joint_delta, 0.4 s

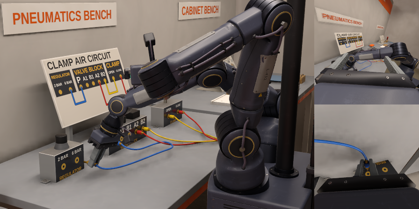R joints -65 82 -54 67 50 41 15, 561 191 48, 38 19 -90, 0 98 20, 15. L joints 30 -17 -28 114 58 105 66, 275 304 401, 55 -83 -7, -83 -55 6, 110. Torso joints 526. Base. Camera -309 1337 587, 47 -85 -23, -88 -48 0

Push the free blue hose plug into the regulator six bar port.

R516510494470495513513485 L500501500500500500500500 B500500500
